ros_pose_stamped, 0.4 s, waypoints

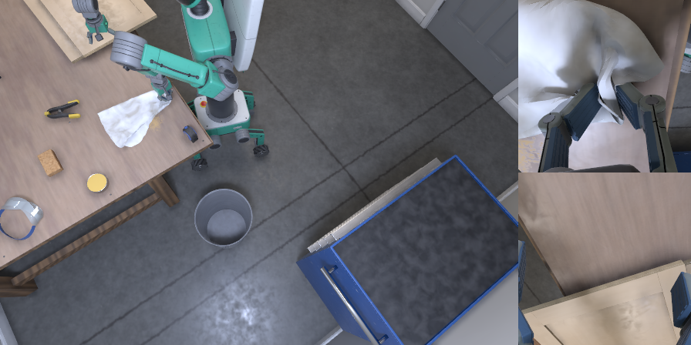R 463 -117 974, 0 0 -100, 98 -17 0, 114. L 272 108 794, -1 -1 -100, -87 -49 1, 16. Base. Camera 124 1041 2225, -13 -30 -95, -97 25 5
right_pose: {position: {x: 0.4627, y: -0.1169, z: 0.9739}, orientation: {x: -0.766, y: -0.643, z: 0.002, w: 0.000}}
right_gripper: {position: 0.1137}
left_pose: {position: {x: 0.2724, y: 0.1076, z: 0.7939}, orientation: {x: 0.863, y: -0.505, z: -0.002, w: 0.004}}
left_gripper: {position: 0.0157}
base: {forward: 0.0000, left: 0.0000, turn_left: 0.000}

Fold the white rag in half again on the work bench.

right_pose: {position: {x: 0.4632, y: -0.1167, z: 0.9736}, orientation: {x: -0.766, y: -0.643, z: 0.003, w: 0.000}}
left_pose: {position: {x: 0.2788, y: 0.1102, z: 0.7908}, orientation: {x: 0.863, y: -0.505, z: 0.000, w: -0.001}}
left_gripper: {position: 0.0022}
base: {forward: 0.0000, left: -0.0002, turn_left: 0.000}
